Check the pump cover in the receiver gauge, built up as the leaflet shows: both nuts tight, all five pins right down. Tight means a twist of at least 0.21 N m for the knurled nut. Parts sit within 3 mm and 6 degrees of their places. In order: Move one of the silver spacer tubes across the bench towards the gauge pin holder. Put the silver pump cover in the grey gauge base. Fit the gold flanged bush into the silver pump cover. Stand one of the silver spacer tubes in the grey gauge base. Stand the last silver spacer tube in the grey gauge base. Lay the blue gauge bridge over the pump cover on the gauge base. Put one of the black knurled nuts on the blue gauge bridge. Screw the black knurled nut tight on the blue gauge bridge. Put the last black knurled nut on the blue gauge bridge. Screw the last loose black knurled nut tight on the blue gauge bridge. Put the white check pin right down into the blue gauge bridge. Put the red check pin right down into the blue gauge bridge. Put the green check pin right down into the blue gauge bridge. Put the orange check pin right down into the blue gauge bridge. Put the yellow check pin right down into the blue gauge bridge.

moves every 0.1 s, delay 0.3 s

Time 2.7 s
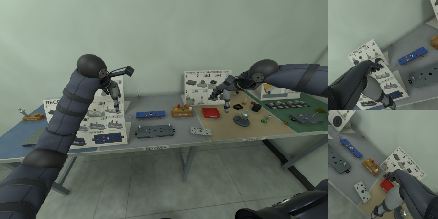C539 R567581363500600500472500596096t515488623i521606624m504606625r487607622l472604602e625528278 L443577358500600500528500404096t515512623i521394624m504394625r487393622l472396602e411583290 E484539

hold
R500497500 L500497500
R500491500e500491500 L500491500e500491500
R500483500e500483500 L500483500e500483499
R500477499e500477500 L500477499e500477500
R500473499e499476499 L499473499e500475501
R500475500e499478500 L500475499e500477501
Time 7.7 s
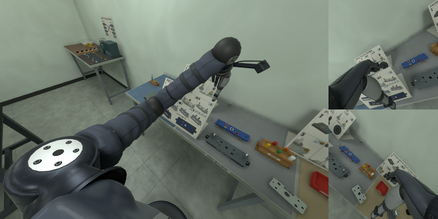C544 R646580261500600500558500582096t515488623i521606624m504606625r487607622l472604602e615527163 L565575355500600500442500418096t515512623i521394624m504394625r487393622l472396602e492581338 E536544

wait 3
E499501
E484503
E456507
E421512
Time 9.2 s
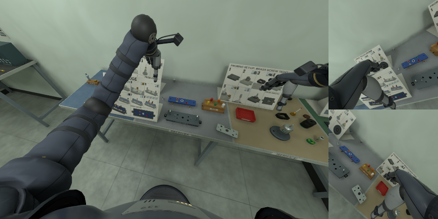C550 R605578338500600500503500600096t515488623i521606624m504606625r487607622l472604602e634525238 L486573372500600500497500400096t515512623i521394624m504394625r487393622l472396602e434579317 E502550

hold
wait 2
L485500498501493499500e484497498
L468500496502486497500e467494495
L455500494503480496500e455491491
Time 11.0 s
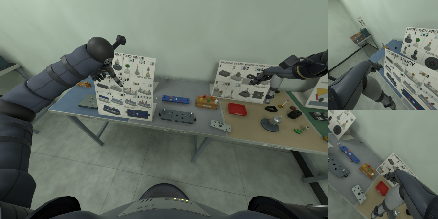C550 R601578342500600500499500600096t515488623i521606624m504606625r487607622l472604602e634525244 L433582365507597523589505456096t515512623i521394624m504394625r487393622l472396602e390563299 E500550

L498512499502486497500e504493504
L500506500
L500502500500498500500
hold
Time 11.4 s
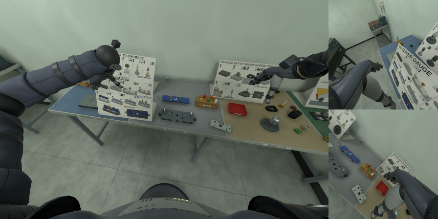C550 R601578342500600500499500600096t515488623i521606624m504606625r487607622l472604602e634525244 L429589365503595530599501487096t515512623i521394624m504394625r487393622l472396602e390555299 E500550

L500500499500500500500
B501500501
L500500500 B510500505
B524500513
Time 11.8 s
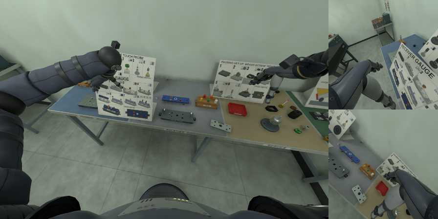C550 R601578342500600500499500600096t515488623i521606624m504606625r487607622l472604602e634525244 L429590365502595531600500492096t515512623i521394624m504394625r487393622l472396602e390553300 E500550

B537501520
B540501522
B533501517
B518500508
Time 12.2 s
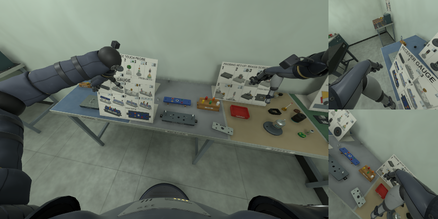C550 R601577342500600501499499600096t515488623i521606624m504606625r487607622l472604602e633525246 L429589365502595531600500492096t515512623i521394624m504394625r487393622l472396602e390554302 E500550

B510500495
B515500481
B528499466
R503501501 L503500503 B541498452
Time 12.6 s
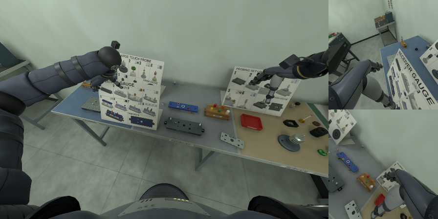C551 R601579340500600498499502600096t515488623i521606624m504606625r487607622l472604602e634525239 L429591363503596529600500492096t515512623i521394624m504394625r487393622l472396602e391553294 E500550

B551497442
R501508516 B559497436
B563496431
R503498493 L503496494 B564496427
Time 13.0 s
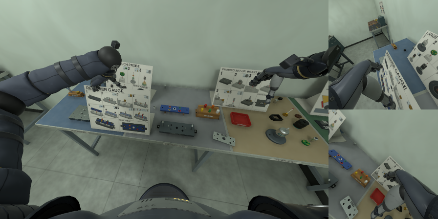C549 R601577343500600501499499600096t515488623i521606624m504606625r487607622l472604602e633525248 L429589366503595532600500492096t515512623i521394624m504394625r487393622l472396602e389554298 E500550

B561496429
B557496436
R499500502 B549497445
B539498458
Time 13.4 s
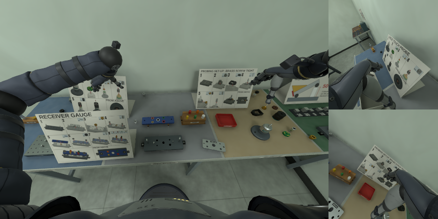C550 R601578342500600500499500600096t515488623i521606624m504606625r487607622l472604602e633525244 L430590365503595531600500492096t515512623i521394624m504394625r487393622l472396602e389554294 E500550

R498498498 L497499497 B527499472
B514499486
R499497494 L498496492
hold
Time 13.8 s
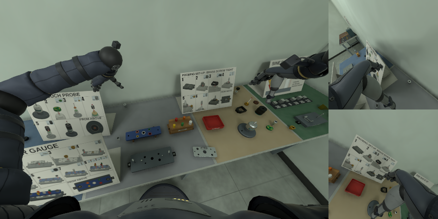C550 R601578341500600499499501600096t515488623i521606624m504606625r487607622l472604602e634525241 L429591364502595530600500492096t515512623i521394624m504394625r487393622l472396602e390553295 E500550

hold
hold
hold
hold
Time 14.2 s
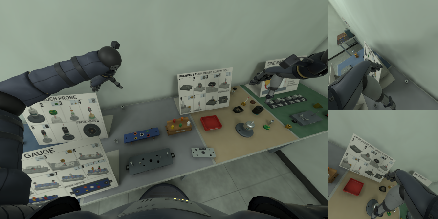C550 R601577342500600500499500600096t515488623i521606624m504606625r487607622l472604602e634525245 L429589365502595531600500492096t515512623i521394624m504394625r487393622l472396602e390554301 E500550

hold
hold
hold
B500500500
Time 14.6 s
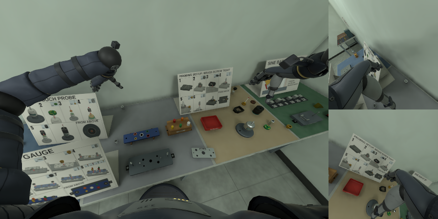C550 R601578342500600500499500600096t515488623i521606624m504606625r487607622l472604602e633525244 L429590365502595531600500492096t515512623i521394624m504394625r487393622l472396602e390554299 E500550

hold
Li501500500r500513502l500503502
Li502500500m501500500r500546492l502524507
Li502500500m502500500r502561468l506556494
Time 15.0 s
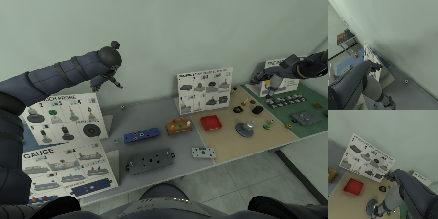C550 R601578342500600500499500600096t515488623i521606624m504606625r487607622l472604602e634525244 L429590365503595531600500492096t515512623i521394624m504394625r487393622l472396602e390554300 E500550

Lr503549450l507561465
Lr502521455l505538454
Lr501504476l501509465
Ll500499488
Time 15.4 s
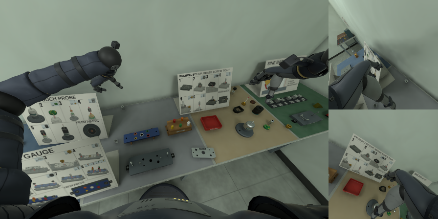C550 R601578342500600500499500600096t515488623i521606624m504606625r487607622l472604602e634525244 L429590365503595531600500492096t515512623i523395624m505394625r488450602l476439605e390554300 E500550

Lt500499500i501503501m500502500r500500497l500499495
Re500500500 L496501509t500496501i500505501e501494501
L489504523t500499500i500503501m500501500e504490503
L484510535t500493501i500506500m500505500e506496505
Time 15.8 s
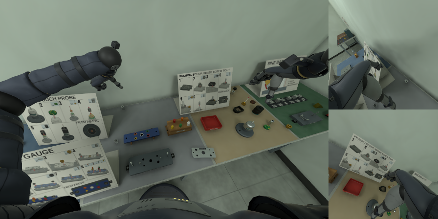C550 R601578342500600500499500600096t515488623i521606624m504606625r487607622l472604602e634525244 L429590365503595531600500492096t515512623i523395624m506394625r490460568l478461562e390554300 E500550

L482519542t500492501i500507500m500507500e510505508
L483530540i500510500m500512500e512511509
L486538534t500493500i500505500m500511500e512516508
L488543527501501500500t500490500i500504500m500511500e511517507
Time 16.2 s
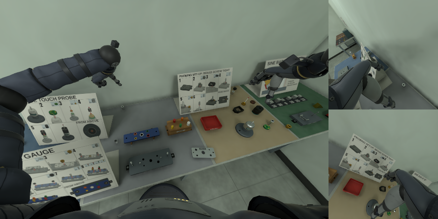C550 R601578342500600500499500600096t515488623i521606624m504606625r487607622l472604602e634525244 L423594378503595530600500492088t515505624i523403626m506400625r490460566l478461560e393553302 E500550

L490547521t500490500i500506500m500506500
L493551516t500495500i500504500m500505500
L495553513t500495500i500505500m500505500
L497554510i500504500m500505500
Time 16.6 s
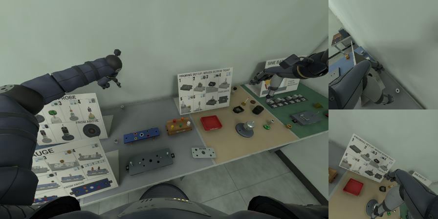C550 R601578342500600500499500600096t515488623i521606624m504606625r487607622l472604602e634525244 L418609389503595530600500491070t515496625i523409626m506412625r490460566l478461560e397557305 E500550

L499553506t500495500i500506500m500505500e515523504
L499551503m500505500
L499549501t500495500i500505500m500505500
L500541499i500505500m501505500
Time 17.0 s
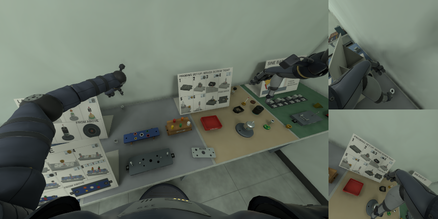C550 R601578342500600500499500600096t515488623i521606624m504606625r487607622l472604602e634525244 L416632395503595530600500491058t515490625i523416626m506418625r490460566l478461560e403568307 E500550

L500530498t500496500i500505500m501504500
L499517499t500496500i500505500m500503500
L500507499t500500499i500501500m500501500
Lt500493499i500504499m500504499r500499499l501500499
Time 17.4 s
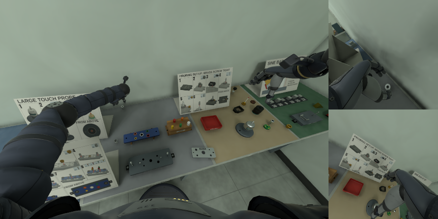C550 R601577342500600500499500600096t515488623i521606624m504606625r487607622l472604602e634525244 L416650395503595531600500491047t515485625i523422626m506424625r490460566l478461560e410577308 E500550

Lt499500500i500501500m500501500r500499500l501500500
Lt500494499i500504499m500503499r500500499l501500499
Lt500501500i500499500m500498500r500500501l500499500
Ll500499500
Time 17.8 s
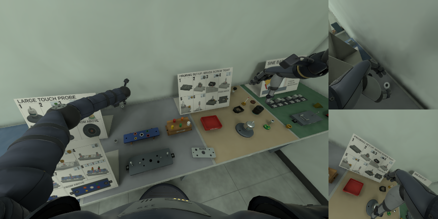C550 R601577342500600500499500600096t515488623i521606624m504606625r487607622l472604602e634525244 L416653395503595531600500491038t515480624i523426625m507427625r490460566l479461560e411580308 E500550

Lt500502501m500498501l500500501
L500500500
L500506499
L500514499l500500499
L500518498
L500516498
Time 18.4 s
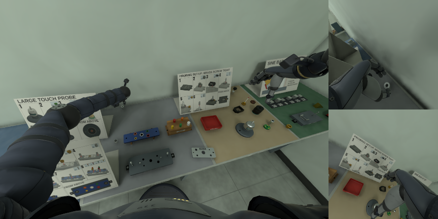C550 R601577342500600500499500600096t515488623i521606624m504606625r487607622l472604602e634525244 L416654395503595531600500491040t515481624i523426625m506426625r490460567l479461560e411580308 E500550

L500513499
L500511500
L500508500e506501502
hold
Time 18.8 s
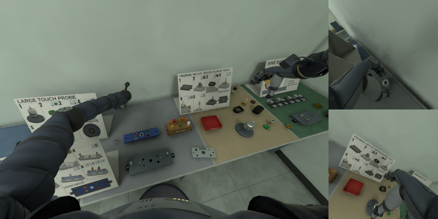C550 R601577342500600500499500600096t515488623i521606624m504606625r487607622l472604602e634525244 L416660394503595531600500491040t515481625i523426625m506426625r490460567l478461559e413583307 E500550

hold
Lt500498500i500501501m500502500
Lt500494500i500504501m500505500
Li500505500m500505500
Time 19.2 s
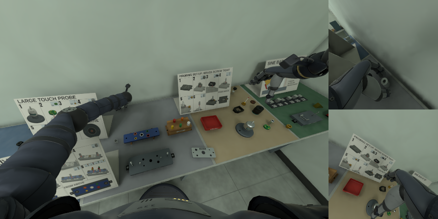C550 R601578342500600500499500600096t515488623i521606624m504606625r487607622l472604602e633525244 L416663394503595531600500491040t515481625i523426625m506426625r490460567l478461559e416584308 E500550

Lt500495500i500507500m500505500
Lt500495500i500507500m500505500
Lt500496500i500506500m500505500
Lt500495500i500507500m500506500
Lt500496500i500506500m500506500
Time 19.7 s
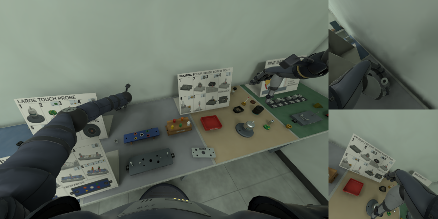C550 R601578342500600500499500600096t515488623i521606624m504606625r487607622l472604602e634525244 L416663394503595531600500491029t515475625i523431626m506431625r490460567l478461559e416584308 E500550

Lt500495500i500506500m500506500
Lt500497499i500503499m500502499r500500499
Lt501490497i499505498m500503498r500500498l501500499
Lt501483494i499507497m499506496r500500497l501500497
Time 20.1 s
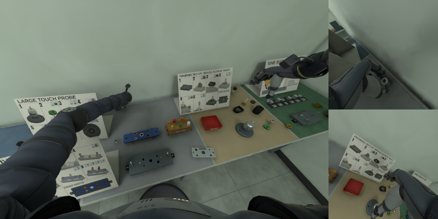C550 R601578342500600500499500600096t515488623i521606624m504606625r487607622l472604602e634525244 L416663394503595531600500491017t515471625i524439626m506437626r490460567l478461559e416584308 E500550

Lt502481494i499508497m499508496r500500497
Li498509497m499509496r500500497l501500497
Lr500500497
Lr500500497l500500498
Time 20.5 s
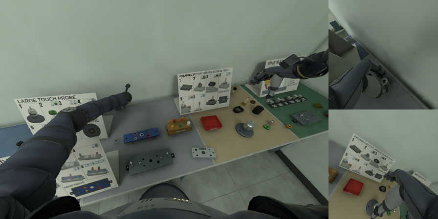C550 R601578342500600500499500600096t515488623i521606624m504606625r487607622l472604602e634525244 L416663394503595531600500491015t515469624i524440626m506438625r490460565l479461558e416584308 E500550

Lr500500497l500500498
L500499499
L500488499t501483495r500499497l500499498
L500472500
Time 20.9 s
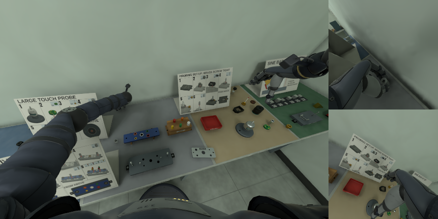C550 R601578342500600500499500600096t515488623i521606624m504606625r487607622l472604602e634525244 L416663394503595531600500491013t515468624i523441625m505438625r490460561l479461555e416584308 E500550

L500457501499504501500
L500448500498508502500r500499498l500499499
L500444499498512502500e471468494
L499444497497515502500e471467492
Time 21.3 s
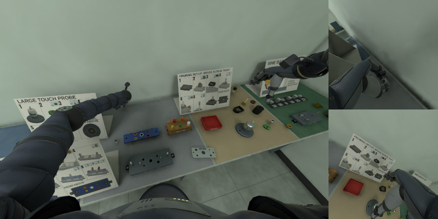C550 R601578342500600500499500600096t515488623i521606624m504606625r487607622l472604602e634525244 L416655394503595531600500490013t515468624i523441625m505438625r490459558l479460552e410579307 E500550

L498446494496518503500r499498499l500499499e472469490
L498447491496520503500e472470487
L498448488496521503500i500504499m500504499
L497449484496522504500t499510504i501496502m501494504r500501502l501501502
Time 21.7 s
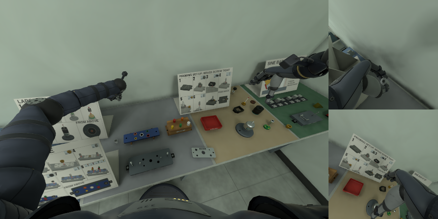C550 R601578342500600500499500600096t515488623i521606624m504606625r487607622l472604602e634525244 L416635394505596527597503474013t515468624i523441625m505438625r490458556l478459552e401569305 E500550

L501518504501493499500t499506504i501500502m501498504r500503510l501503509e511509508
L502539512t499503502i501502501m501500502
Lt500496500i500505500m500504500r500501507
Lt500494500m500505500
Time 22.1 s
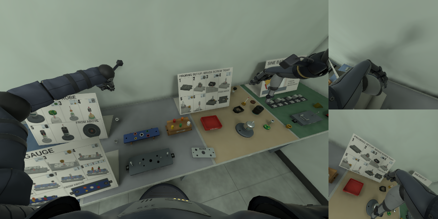C550 R601578342500600500499500600096t515488623i521606624m504606625r487607622l472604602e634525244 L415612388506598520584506446000t516457622i523446624m506446623r490457556l478458551e388557298 E500550

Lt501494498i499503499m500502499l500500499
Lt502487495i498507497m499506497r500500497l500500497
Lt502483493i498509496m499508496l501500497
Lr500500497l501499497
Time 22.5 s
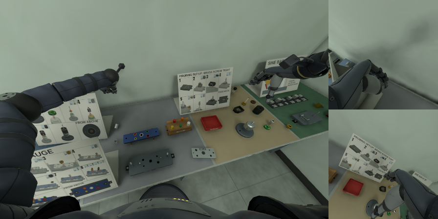C550 R601578342500600500499500600096t515488623i521606624m504606625r487607622l472604602e633524243 L416622391506597523591504459000t515459624i524449626m506447625r490460566l479461560e393562301 E500550

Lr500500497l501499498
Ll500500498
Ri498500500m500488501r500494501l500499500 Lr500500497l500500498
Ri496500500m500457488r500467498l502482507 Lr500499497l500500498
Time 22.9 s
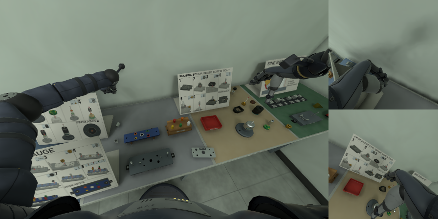C550 R601577342500600500499500600096t515488623i521606624m504606625r487607622l472604602e634525244 L416622392506597523591504459000t515456623i524450625m506449624r490460563l479461556e394562302 E500550

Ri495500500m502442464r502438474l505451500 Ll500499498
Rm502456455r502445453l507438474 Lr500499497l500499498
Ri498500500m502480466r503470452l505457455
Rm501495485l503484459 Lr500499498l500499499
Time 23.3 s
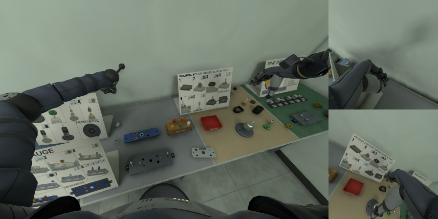C550 R601577342500600500499500600088t515488623i518605624m504576620r487584622l473593607e634525244 L416622392506597523591504459000t515455623i524450625m506449625r490459559l479460553e394562302 E500550

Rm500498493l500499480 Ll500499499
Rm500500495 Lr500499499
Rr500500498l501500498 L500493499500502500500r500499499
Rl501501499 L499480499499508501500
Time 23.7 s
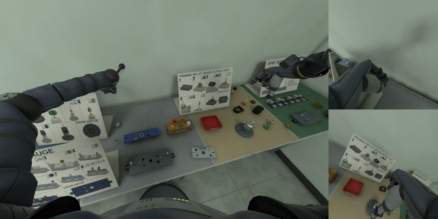C550 R601578342500600500499500600072t515488623i516605624m506543578r490540571l478538564e634525244 L416622391506597523591504459000t515455623i524450625m506449625r490458557l478459552e394562302 E500550

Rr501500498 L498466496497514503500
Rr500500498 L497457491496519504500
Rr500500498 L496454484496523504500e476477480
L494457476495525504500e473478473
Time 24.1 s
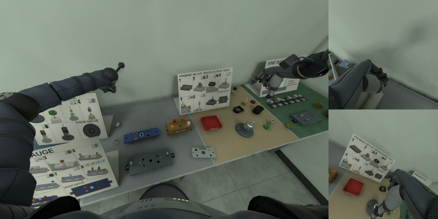C550 R601578342500600500499500600072t515488623i515606624m506544574r490540569l479539560e634525244 L416619391506597522589505454000t515455623i524450625m506449625r490458556l478458551e392560301 E500550

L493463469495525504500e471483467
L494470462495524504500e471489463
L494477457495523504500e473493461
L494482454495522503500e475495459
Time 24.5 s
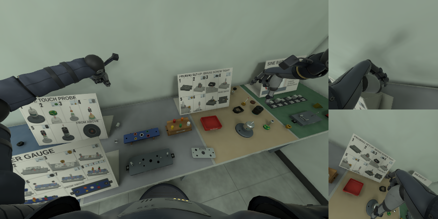C550 R601578342500600500499500600072t515488623i515606624m506544574r490540567l479539560e634525244 L414599383506599513566506425000t515455623i524450625m506449625r490457556l478458551e379550289 E500550

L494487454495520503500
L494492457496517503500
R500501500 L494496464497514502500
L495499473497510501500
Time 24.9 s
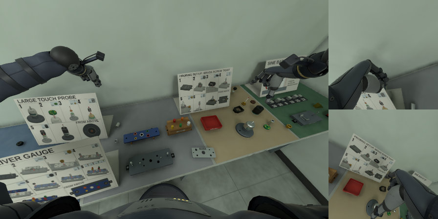C550 R601577342500600500499500600072t515488623i515606624m506544574r490540567l479539560e634525244 L412590366503600506541504409000t515455623i524450625m506449625r490457556l478458551e371548276 E500550

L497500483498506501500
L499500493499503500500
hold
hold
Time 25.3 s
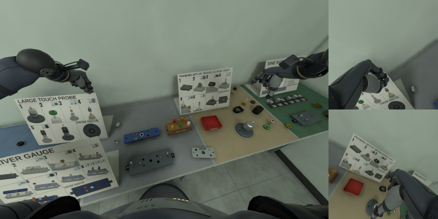C550 R601578342500600500499500600072t515488623i515606624m506544574r490540567l479539560e634525244 L409587351500600501521501402000t515455623i524450625m506449625r490457556l478458551e365549262 E500550

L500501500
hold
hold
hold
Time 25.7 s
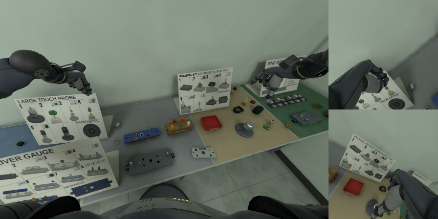C550 R601578342500600500499500600072t515488623i515606624m506544574r490540567l479539560e634525244 L409587349500600501518501402000t515455623i524450625m506449625r490457556l478458551e364549260 E500550

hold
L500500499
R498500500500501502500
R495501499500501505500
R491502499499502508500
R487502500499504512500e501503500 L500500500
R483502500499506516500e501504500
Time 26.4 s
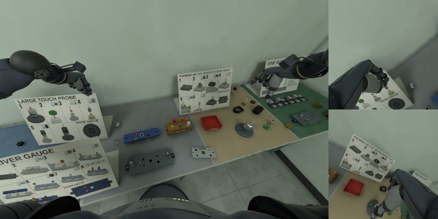C550 R600578342498600500500500600072t515488623i515606624m506544574r490540567l479539560e634525244 L409588348500600500518500402000t515455623i524450625m506449625r490457556l478458551e364549260 E500550

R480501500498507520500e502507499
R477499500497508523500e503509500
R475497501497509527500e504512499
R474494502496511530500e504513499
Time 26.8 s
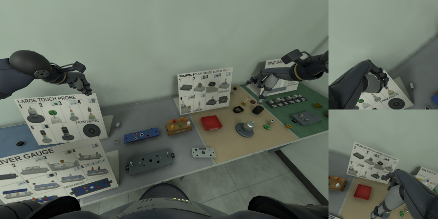C550 R593579342478598499506502600072t515488623i515606624m506544574r490540567l479539560e634527244 L409587348500600500518500402000t515455623i524450625m506449625r490457556l478458551e364549259 E500550

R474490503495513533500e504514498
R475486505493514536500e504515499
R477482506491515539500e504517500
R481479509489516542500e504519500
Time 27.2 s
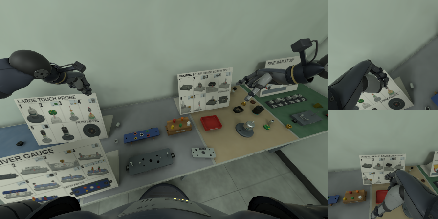C550 R581576343441581500518513597072t515488623i515606624m506544574r490540567l479539560e636531244 L409587348500600500518500402000t515455623i524450625m506449625r490457556l478458551e364549260 E500550

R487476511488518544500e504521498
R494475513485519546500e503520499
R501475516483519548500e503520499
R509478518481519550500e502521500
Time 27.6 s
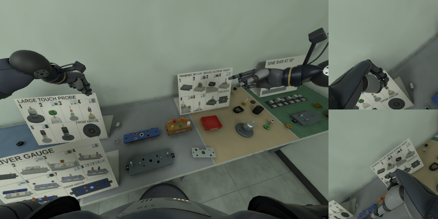C550 R570566346407535510524541588072t515488623i515606624m506544574r490540567l479539560e637537244 L409587348500600500518500402000t515455623i524450625m506449625r490457556l478458551e365549260 E500550

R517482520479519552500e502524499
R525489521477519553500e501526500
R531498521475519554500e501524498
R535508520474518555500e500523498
